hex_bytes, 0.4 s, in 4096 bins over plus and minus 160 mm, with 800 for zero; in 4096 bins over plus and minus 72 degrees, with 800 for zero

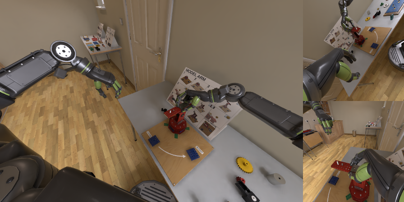R 145 380 343, -62 74 -26, -54 -16 82, 22, tips 14 26 124, 22 58 122, 5 69 125, -10 43 56, -22 42 51. L -197 321 367, 0 100 0, -99 0 -12, 40, tips 15 -19 125, 23 -74 125, 6 -75 126, -10 -40 66, -21 -39 60. Base. Head 18 44. Camera 1404, 0 70 71, 100 0 0

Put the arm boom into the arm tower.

7A17F286E800800800ECE80080080080180280E800800800800800800800800800800800800800800800948800800800800800800800800800800800800800800800800800800800800
